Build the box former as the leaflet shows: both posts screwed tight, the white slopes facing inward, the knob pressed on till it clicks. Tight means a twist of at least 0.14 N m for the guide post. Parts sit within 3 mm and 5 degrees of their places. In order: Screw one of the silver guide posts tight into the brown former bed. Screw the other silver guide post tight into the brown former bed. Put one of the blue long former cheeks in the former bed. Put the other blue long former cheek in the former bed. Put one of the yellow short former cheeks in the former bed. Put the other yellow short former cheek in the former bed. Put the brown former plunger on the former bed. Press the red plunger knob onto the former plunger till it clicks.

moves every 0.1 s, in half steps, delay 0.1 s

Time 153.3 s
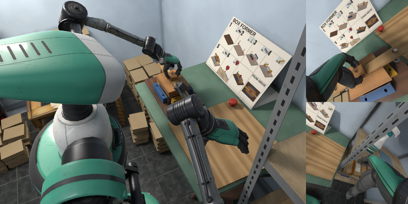C545 R534651352500600500598500520096t515488623i521606624m504606625r487607622l472604602e518640271 L509704498499600499408499461029t515474624i524431625m507430625r490457556l478458551e414613483

L500530500t503482495
L500520500
L499510498
hold
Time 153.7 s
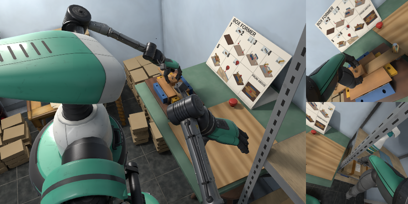C545 R534651352500600500598500520096t515488623i521606624m504606625r487607622l472604602e518640271 L509712498499600499408499461029t515475624i524431625m507431625r490457556l478458551e416617485

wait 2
L499502498t501491498i499504499m500505498
Lt501500500i500500501m500501500
Lt500501500i500499500m500499500
L498500501t500501500i500498500m500498500
Lt500502500i500498499m500498500
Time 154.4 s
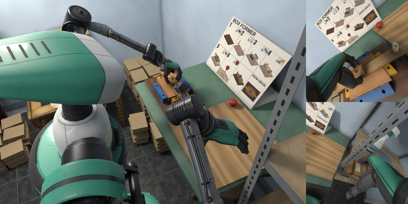C545 R534651352500600500598500520096t515488623i521606624m504606625r487607622l472604602e518640271 L509712497499600499408499461032t515476625i524429626m507429625r490457556l478458551e416617485

Lt500503500i500497500m500497500
Lt500508500i500494500m500493500r500502504l500502502
Lt500506500i500495500m500495500r500501503l501503503
Lr500502507l500502505
Lr500500504
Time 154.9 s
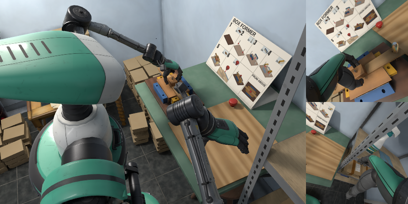C545 R534651352500600500598500520096t515488623i521606624m504606625r487607622l472604602e518640271 L509712497499600499408499461043t515481625i524424625m507424625r490458558l478459552e416617485

Lr500500504l500500503
Lr500500502
L500494500r500500502l501500502
L499486498
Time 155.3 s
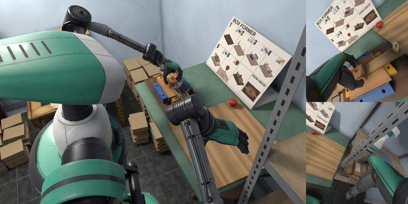C545 R534651352500600500598500520096t515488623i521606624m504606625r487607622l472604602e518640271 L509712497499600499408499460046t515484625i524423625m507422625r490459563l478461557e416617485

L503472497r500500502l500500502
L507456496500502500500r500501501
L521446492500508500500r500501501l500500501
L539444485500516500500
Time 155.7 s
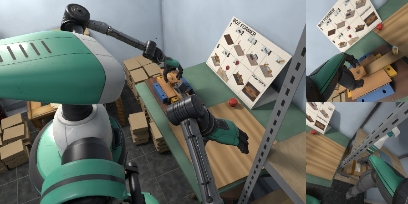C545 R534651352500600500598500520096t515488623i521606624m504606625r487607622l472604602e518640271 L510707497499600500408499461046t515484625i524423625m507422625r490459566l478461559e415615484

L566460475500526500500t500505500i500495500m500495500
L592482466499536498500
L612504456499542498500
L622518453499546498500
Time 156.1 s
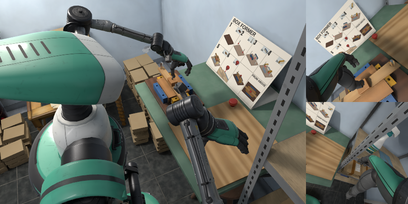C545 R534651352500600500598500520096t515488623i521606624m504606625r487607622l472604602e518640271 L519699493499600500404499473051t515486625i524420625m507420625r490460566l479461559e419621486

L624526453499548498500
L624530453499548498500e619646473
L623530451501548498500
L625530448501548498500
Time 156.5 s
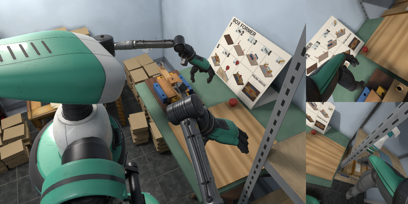C545 R534651352501600500598500520096t515488623i521606624m504606625r487607622l472604602e518640271 L546704483499600498400499509056t515488624i524418625m507418625r490460566l479461559e439653486

L621534451501548498500
L614540456501544498500
L596544463501538498500
L573544471504528499500
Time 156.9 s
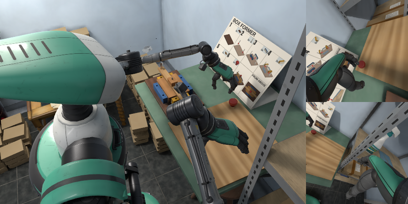C545 R534651352501600500598500520096t515488623i521606624m504606625r487607622l472604602e518640271 L568710474499600498407500538056t515488624i524418625m507418625r490460566l479461559e467665472

L545536483504518499500
L523526494
L507516502
L501508504
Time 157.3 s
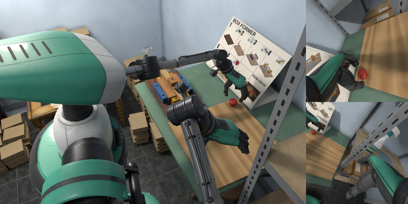C545 R534651352500600500598500520096t515488623i521606624m504606625r487607622l472604602e518640271 L581718468499600498416500554056t515488624i524418625m507418625r490460566l479461559e483662461

hold
hold
hold
hold
hold
